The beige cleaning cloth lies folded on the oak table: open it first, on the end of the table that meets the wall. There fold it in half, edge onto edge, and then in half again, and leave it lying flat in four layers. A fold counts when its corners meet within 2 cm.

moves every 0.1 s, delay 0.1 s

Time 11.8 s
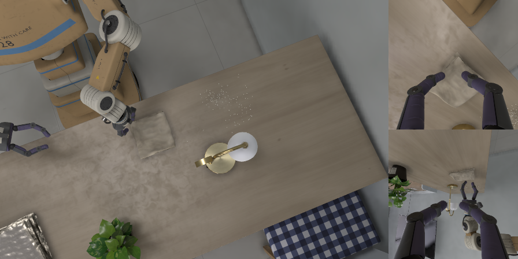C580 R374746280588547495506500600023t500480646i500520647e257711289 L439777299503600498540500591032t500525646i500476647e447693352

hold
L500499502
hold
hold
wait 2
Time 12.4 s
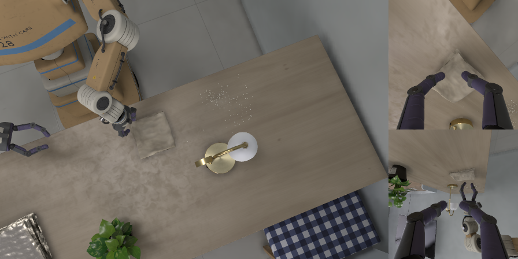C580 R374746280588547495506500600023t500480646i500520647e256711290 L439776299505600498540500592032t500525646i500476647e446692352

L500498503
hold
hold
hold
L499512505501500502500e501505499
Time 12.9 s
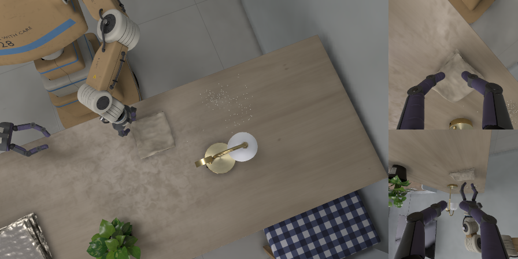C580 R374746280588547495506500600023t500480646i500520647e256711290 L439776299505600498540500592032t500525646i500476647e447692352

L499526508501500503500
L500532510501500503500
L501532509501501503500
L500525506
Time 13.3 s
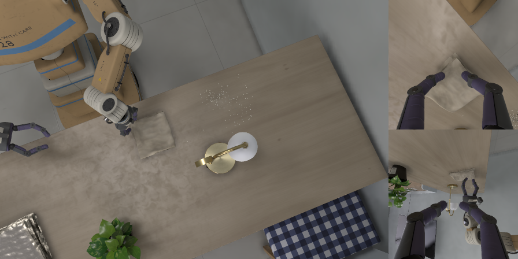C580 R374746280588547495506500600023t500480646i500520647e257711290 L439787302501600500540500592032t500525646i500476647e450699352

L500517503500500501500
L500509502
hold
hold
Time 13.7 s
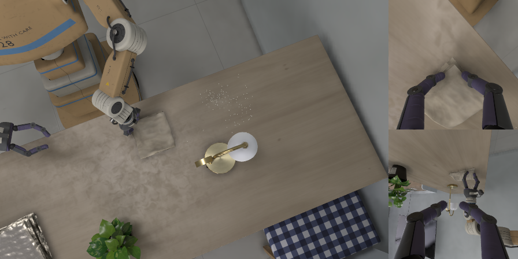C580 R374746280588547495506500600023t500480646i500520647e256711290 L439794303500600500540500592032t500525646i500476647e450702352

L499498501
hold
hold
hold
L500498501
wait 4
L499500501
L499501501
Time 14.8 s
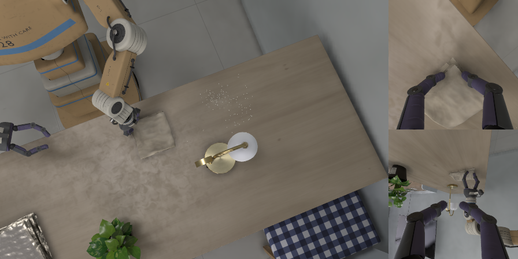C580 R374746280588547495506500600023t500480646i500520647e256711290 L439793303500600500540500592032t500525646i500476647e450702352

L500501501
L500500502
hold
hold
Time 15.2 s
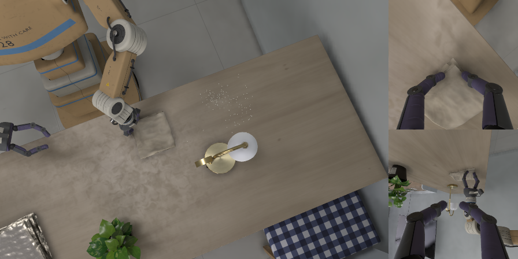C580 R374746280588547495506500600023t500480646i500520647e256711290 L439794303500600500540500592032t500525646i500476647e450703352

L500499501
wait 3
L500500502
L500501502
hold
L500500501
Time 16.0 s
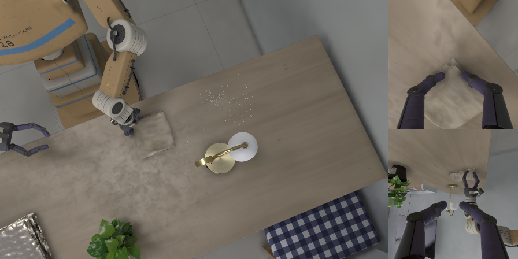C580 R374746280588547495506500600023t500480646i500520647e256711290 L439795303500600500540500592032t500525646i500476647e450703352

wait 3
Lt500495500i500505500
L500500502
Lt500495500i500505500
Lt500495500i500505500
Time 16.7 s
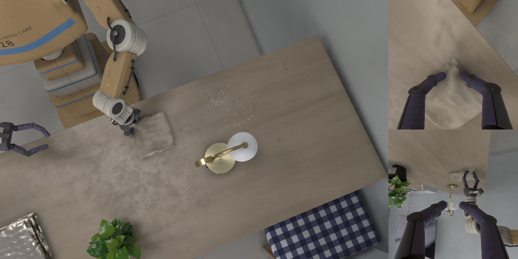C580 R374746280588547495506500600023t500480646i500520647e257711289 L439795303500600500540500592024t500520646i500480647e450703352

L499501501t500495500i500505500
Lt500495500i500505500
L500500502t500495500i500504500
Lt500495500i500504501
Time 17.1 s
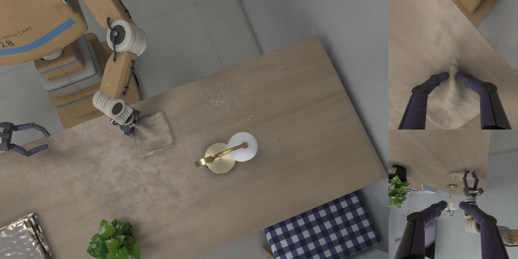C580 R374746280588547495506500600023t500480646i500520647e257711289 L439795302500600500540500592013t500515646i500485646e450703351

Lt500495500i500504501
Lt500494500i500505500
L500501501t500494500i500505500
Lt500493500i500506500
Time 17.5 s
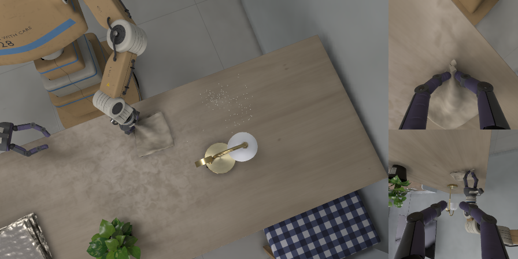C580 R374746280588547495506500600023t500480646i500520647e257711289 L439795303500600500540500592005t500510647i500488647e450703351

L500501502t500497498i500502499
L500501502t500492497i500508497
L500501502t500489495i500513495
L500500502
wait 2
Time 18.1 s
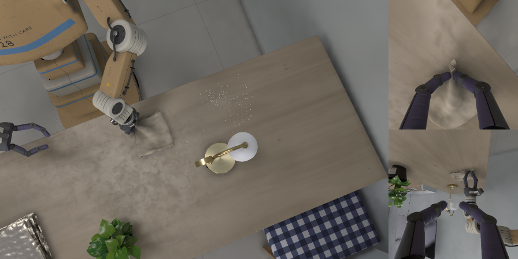C580 R374746280588547495506500600023t500480646i500520647e257711289 L439795303500600500540500592002t500508647i500489647e450703351

Li500513495
hold
hold
L500501502
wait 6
L500486500
L500473499
L498466498
L496467497500499500500
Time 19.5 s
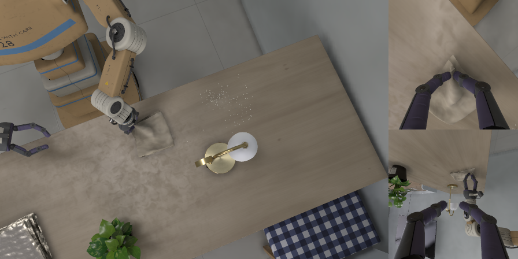C580 R374746280588547495506500600023t500480646i500520647e257711289 L439788302500600500540500592002t500508647i500489647e450698352

L493466492499497503500e488480498
L489465487497494505500e487480498
L483465481496491508500e486484497
L478466477495489510500e485492494
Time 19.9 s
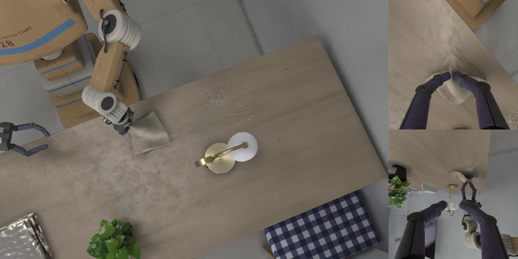C580 R374746280588547495506500600023t500480646i500520647e256711290 L435774297495600497534504594002t500508647i500489647e446690352

L477466475495488511500
L476467476495488511500
L476466475494488511500
L477468477494489510500
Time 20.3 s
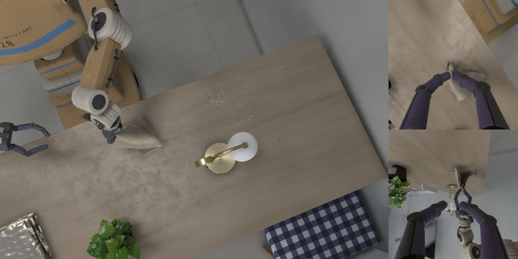C580 R374746280588547495506500600023t500480646i500520647e257711289 L425760286481597488516515597002t500507647i500489647e439688350

L486480486496493506500
L495492496
hold
hold
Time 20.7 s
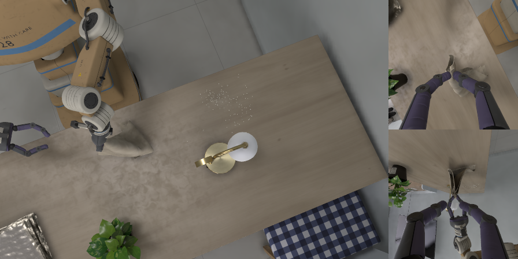C580 R374746280588547495506500600023t500480646i500520647e257711289 L420754280476595482507520598002t500507647i500489647e437687349

hold
hold
L500500503
hold
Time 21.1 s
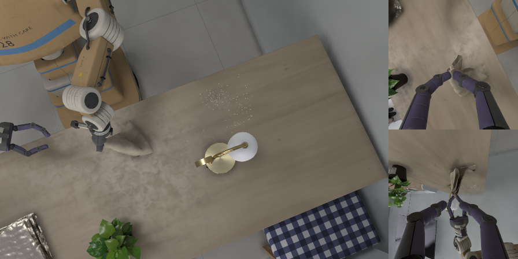C580 R374746280588547495506500600023t500480646i500520647e256711290 L420754280476595482507520598002t500507647i500489647e437687349

L500500503
hold
hold
hold
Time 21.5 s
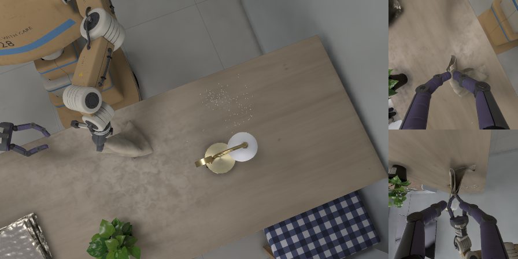C580 R374746280588547495506500600023t500480646i500520647e256711290 L420754280476595482507520598002t500507647i500489647e437687349

L500499503
hold
hold
hold
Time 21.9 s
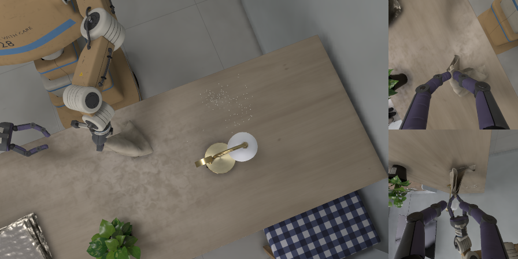C580 R374746280588547495506500600023t500480646i500520647e256711290 L420754281476595482507520598002t500507647i500489647e438687349

hold
R514507502500499498500t500505500i500495500
R528515504499498496500
R535519505499497496500t500502499i500496499
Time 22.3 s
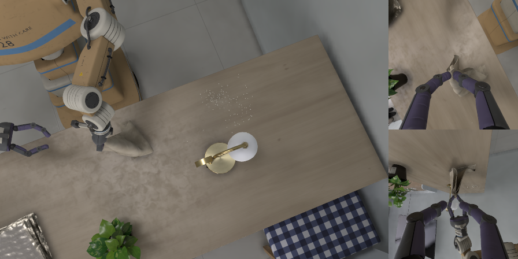C580 R377748280589546496505500600019t500482646i500518647e261714288 L420754281476595482507520598002t500507647i500489647e438687349

R534518504500497496500t500510496i500485494
R534518504500497495500t500505499i500493498
R534519504499498495500t500508498i500489496
R532517504499498496500t500495502i500507503
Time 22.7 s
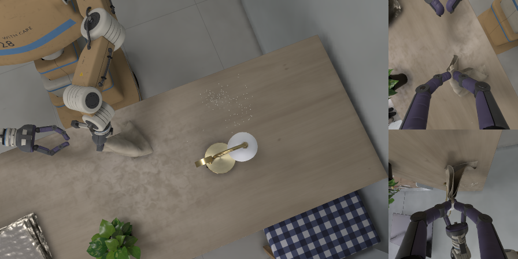C580 R392756281592540500500500600001t500490644i500507644e273722287 L420754281476595482507520598002t500507647i500489647e438687349

R529514503500499497500
R525510503t500495502e526508502
R522508502
R513503501
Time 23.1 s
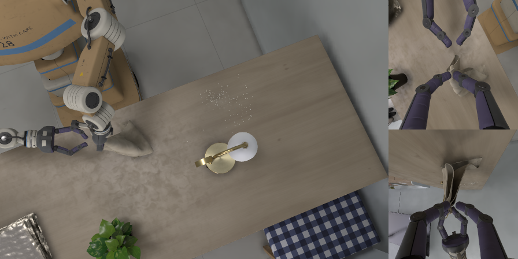C580 R404762282593537501499500600011t500485646i500513646e284726287 L420754281476595482507520598002t500507647i500489647e438687349

hold
hold
R499499501
hold
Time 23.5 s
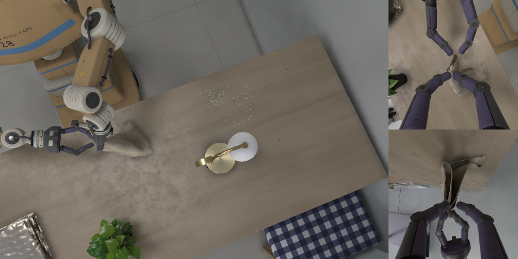C580 R406763282593537501499500600012t500485646i500514646e285727288 L420754281476595482507520598002t500507647i500489647e438687349

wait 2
R504504501
R509509500
R512511500
R511509500
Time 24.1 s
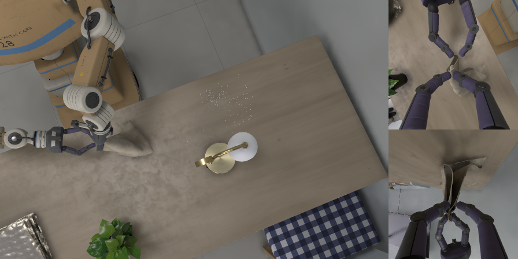C580 R408766281593537501499500600012t500485646i500514646e289729288 L420754281476595482507520598002t500507647i500489647e438687349

R509507500
R508504501
R508502502
R508502502
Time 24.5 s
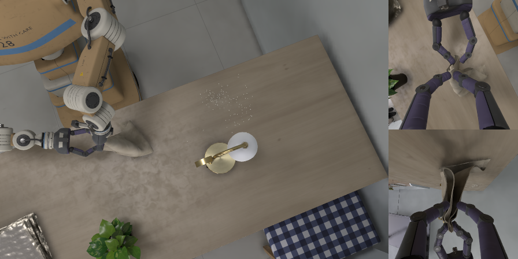C580 R413769281593537501499500600012t500485646i500514646e293730290 L420754281476595482507520598002t500507647i500489647e438687349

R508502502
R507501503
R504500502
hold
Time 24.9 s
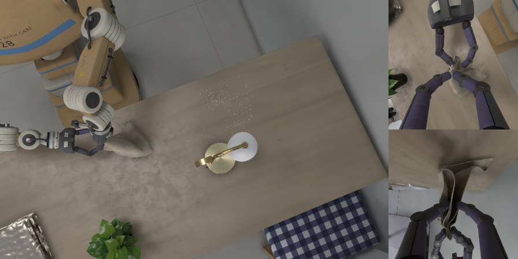C580 R416770282593537501499500600012t500485646i500514646e296731291 L420754281476595482507520598002t500507647i500489647e438687349

hold
hold
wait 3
Rt500504500i500497500
Rt500505500i500496500
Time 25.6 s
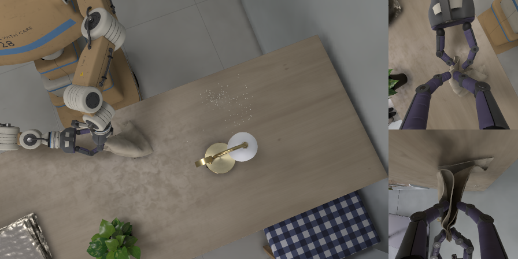C580 R416770282593537501499500600012t500485646i500514646e296731291 L420754281476595482507520598002t500507647i500489647e438687349

Rt500505500i500496500
Rt500505500i500495500
Rt500505500i500495500
Rt500505500i500495500
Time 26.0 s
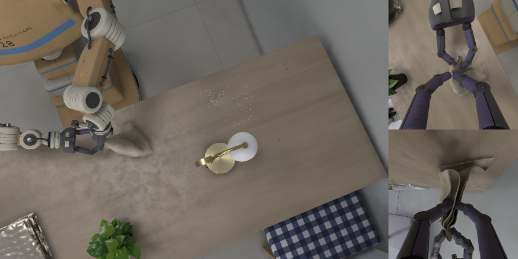C580 R416770282593537501499500600001t500491646i500509647e296731291 L420754281476595482507520598002t500507647i500489647e438687349

Rt500506500i500494500
Rt500505499i500495499
Rt500509496i500488495
Rt500515492i500479490
